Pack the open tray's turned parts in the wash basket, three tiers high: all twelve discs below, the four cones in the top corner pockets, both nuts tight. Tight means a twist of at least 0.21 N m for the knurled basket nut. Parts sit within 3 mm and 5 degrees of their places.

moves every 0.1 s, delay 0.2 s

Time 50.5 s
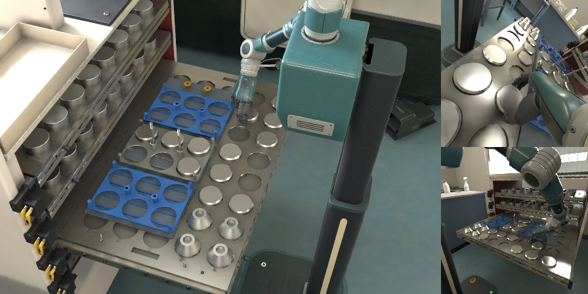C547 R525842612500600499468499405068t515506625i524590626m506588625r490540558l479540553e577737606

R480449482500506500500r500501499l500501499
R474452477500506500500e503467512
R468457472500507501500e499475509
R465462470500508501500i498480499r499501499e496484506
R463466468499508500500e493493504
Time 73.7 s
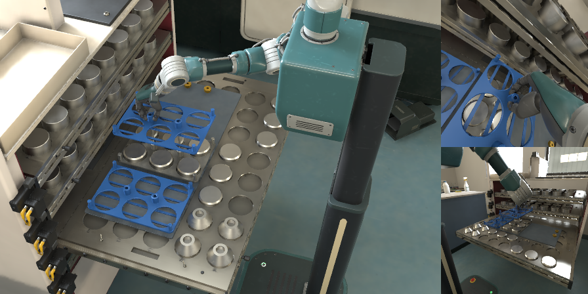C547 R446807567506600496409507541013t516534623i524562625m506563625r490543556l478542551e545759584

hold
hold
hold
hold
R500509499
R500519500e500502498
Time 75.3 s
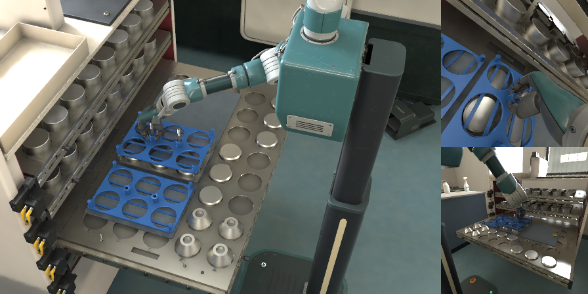C547 R445830567506600496409507541013t516534623i524562625m506563625r490543556l478542551e545763578

R501500499t500499500i500501500e499500500
Rt500499500i500502500m500502500e499500500
Rt500499500i500503500m500502500
Rt500494500i500506500m500506500r500499501l500499501
Rt500487500i500514500m500512500r500499502
Rt500484500i500520500m500515500r500498506l501498505
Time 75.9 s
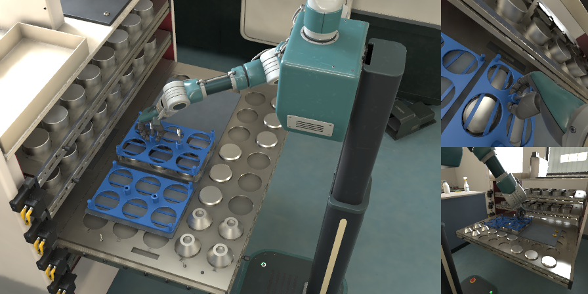C547 R445830567506600496409507541019t515531624i524564625m506565625r490543556l478542551e545764578

Ri500519500m501515500r500499504l501499504
Ri500515500m501511500l501498504
Rm501507500r500498503l500499504
Ri500504500r500498503l500500504
Ri500501500m500501501r500499503
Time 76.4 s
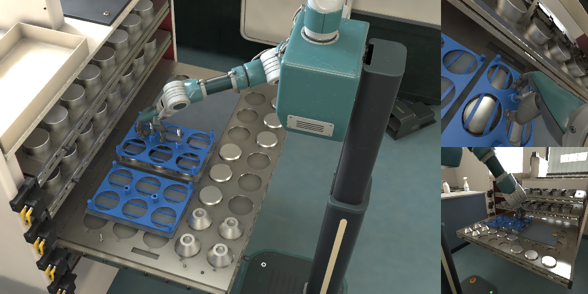C547 R445830567506600496409507541054t515515624i523585625m506583625r490541561l478539555e545764578

Ri500499500m500500501
Ri500498500m500499501r500501501
R501499499i500496501m500498501r500501501
R502490499500501500500i500493500m500498501r500501501
R502479499500502500500t500494501i500500501m500504501
R501465499501504500500t500489500i500507500m500509500r500500501
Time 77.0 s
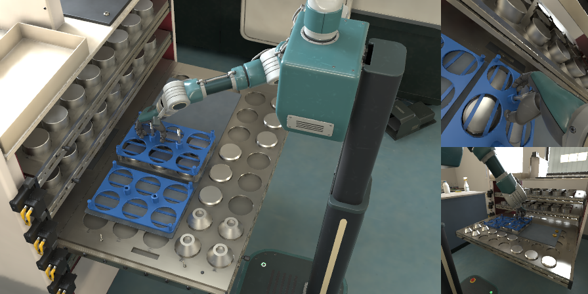C547 R445830567506600496409507541056t515514624i523586625m507585625r490540565l478539559e545764578

R501456498501506500500t500484500i500514500m500514499
R505450495501508501500i500511500m500509499
R512449493501510501500e502496508
R524456488501511500500
R535466484501512500500
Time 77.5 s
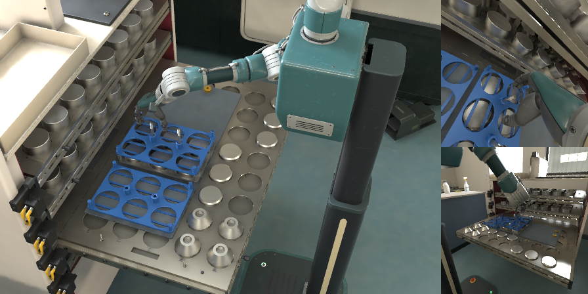C547 R446812567505600497413506549081t515499624i523595625m507596625r490540566l478539559e546762581

R544481479501513500500
R549494477501514500500
R550506476501514500500
R550513476502513500500e533509487
R548519477502513501500e534508485
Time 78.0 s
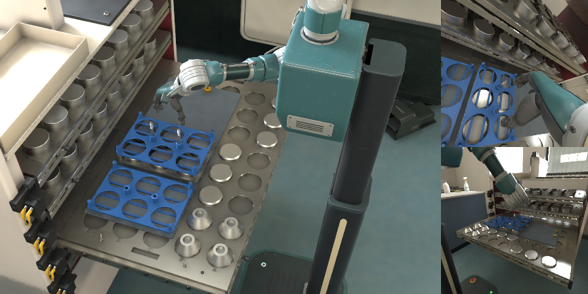C547 R464797559503600497426504567085t515497624i523597626m507597625r490540566l478539559e556764580

R546524478501514501500e534507483
R542530479501513500500
R539535481501513500500
R534541484501512500500
R529544486501511501500
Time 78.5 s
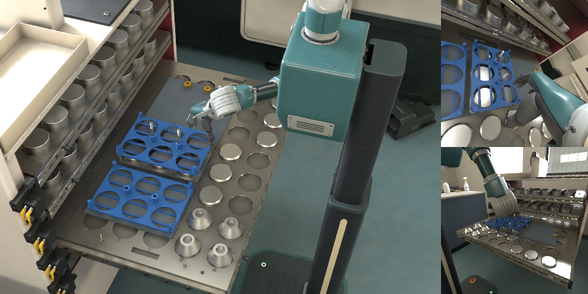C547 R488808548500600499444501583085t515497624i523597626m507597625r490540566l478539559e573769571

R521544490501509501500e514503485
R514541493501508500500e506503488
R507533496501506500500
R503523498
R502512499500501500500
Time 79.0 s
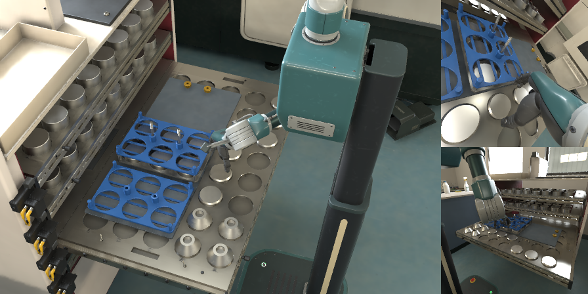C547 R501829542500600500460500592085t515497624i523597626m507597625r490540566l478539559e583771562

hold
R500500499
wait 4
R499500499
hold
hold
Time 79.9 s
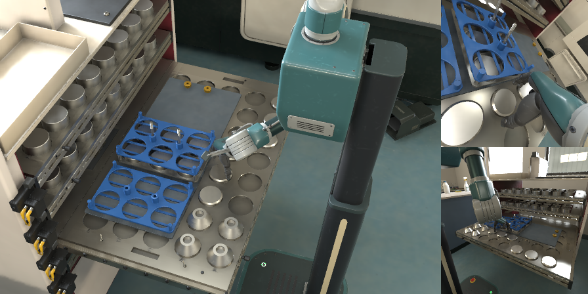C547 R502836542500600501463499593085t515497624i523597626m507597625r490540566l478539559e583772560

hold
R500507500
R500514500500501501500
R500517500
R500515499t500502500i500498500m500498500
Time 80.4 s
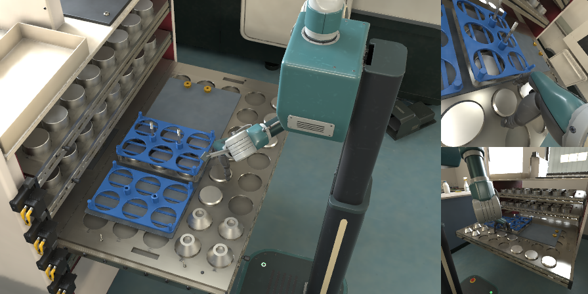C547 R502838542499600501463499593085t515497624i523597626m507597625r490540566l478539559e582772559

R500511499t500506501i500499500
R500507499t500502500
R500504499i500499500
R500501499
hold
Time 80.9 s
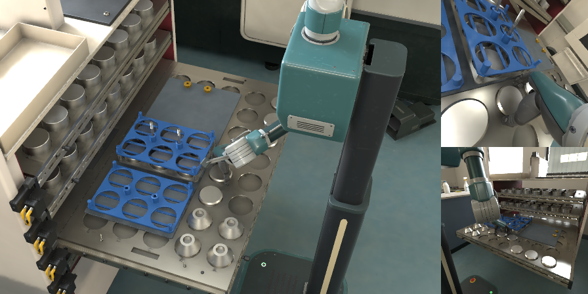C547 R502844542499600501464499593080t515500625i523595626m507595625r490540566l478539559e582772558

Rt500503500i500499500m500497500
Rt500506500i500493500m500491500
Ri500489500m500489500
Rt500506500m500495500
Rt500507501i500499500
Rt501523499i500494500m499492499r500500498l501500498
Rt502536496i499487500m499486498r500500497
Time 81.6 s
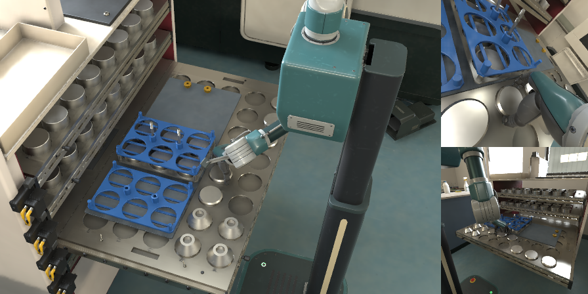C547 R502844542499600500464499593071t515502624i524588626m507588625r490540566l478539559e582772558

R500501500t503540494i499483499m499483497l501500497
Ri499481499m500481497r500500497
Ri499480499r500500497l501500498
Rt503539493m500481497r500500497l501500498
Ri498481499r500500497l500500498
R500500500
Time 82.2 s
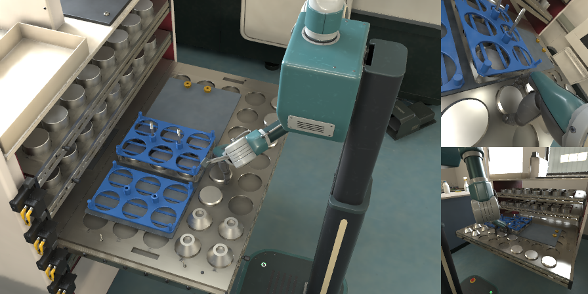C547 R502844542499600500464500593068t515505624i524588626m506587625r490540562l479539556e582772558

R500492500r500501497l500500498
R500481500501499500500e502497507
R498466500500497500500e503495512
R495457501500494500500r499501499l500501499e502494516
R485457509500492500500e495494519
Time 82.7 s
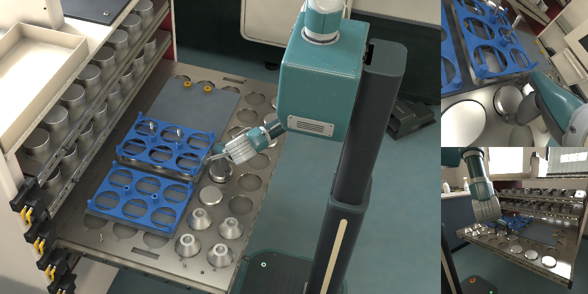C547 R502839542499600501463499593068t515505624i523589626m506588625r490541558l479540553e582772559

R474464518500491500500e486495523
R465476528500490501500t502539493r500501499l500501499e481493526
R465488534501490500500e481491528
R471497539501491500500e487488529
R480501538500493500500e494486527
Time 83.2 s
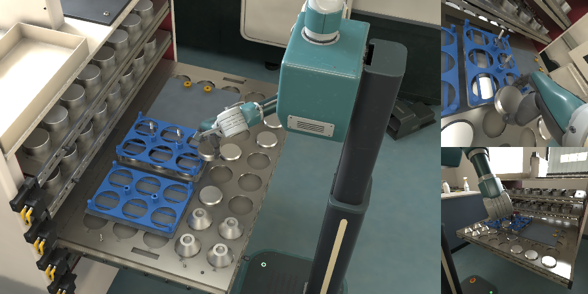C547 R490822551498600500449499586068t515505624i523589626m506588625r490542557l478541552e578769569

R491503530500495501500
R498503520500497501500
R501502509
hold
hold
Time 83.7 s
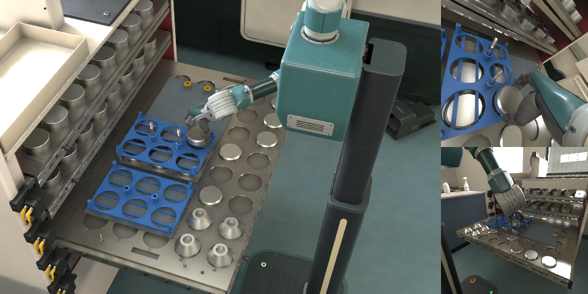C547 R483823567499600500441499581068t515505624i523589626m506588625r490542556l478541551e575763580

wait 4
R501499498
hold
hold
hold
R501504500
R501509500
R501512499
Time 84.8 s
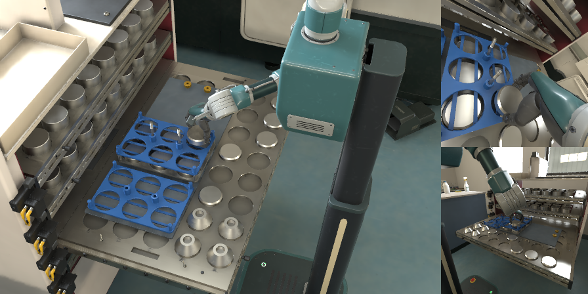C547 R483824567498600500441499581068t515505624i523589626m506588625r490542556l478541551e575763580

R500511499
R500508499
R500506500t501529497i499485500m500485498r500501499
R501503499t500510500i500495500m500495500r500501500
R501501499t500499500i500501500m500501500r500499500
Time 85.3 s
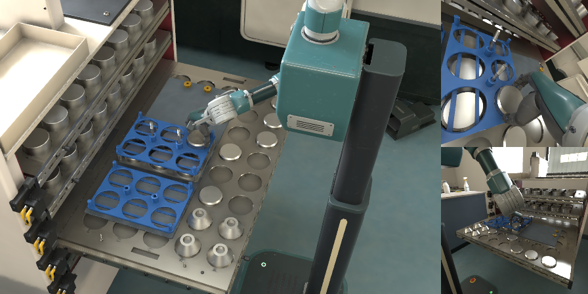C547 R483829567498600500441499581068t515505624i523589626m506588625r490542556l478541551e575764579

Rt500499500i500501500m500501500r500499500
Rt500499500i500502500m500502500
Rt500499500i500502500m500502500
Rt500494500i500506500m500505500r500500502l500499501
Rt500493500i500507500m500507500r500499504l501498503
Rt500495500i500504500m500505500r500501505l501498505
Rt500499500r500499506
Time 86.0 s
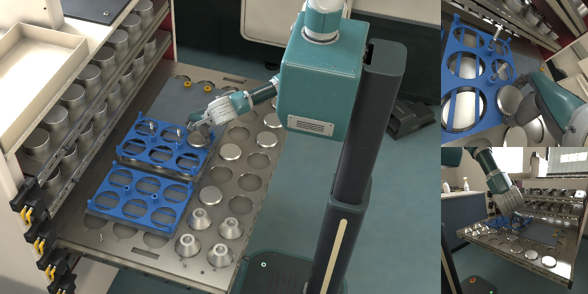C547 R483830567498600500441499581077t515501624i524593626m506592625r490541556l478541551e575764578

Ri500499500
Rr500498503l500500502
Rr500500502
Rr500500502l500500502
R500498499
R501490499l500500502
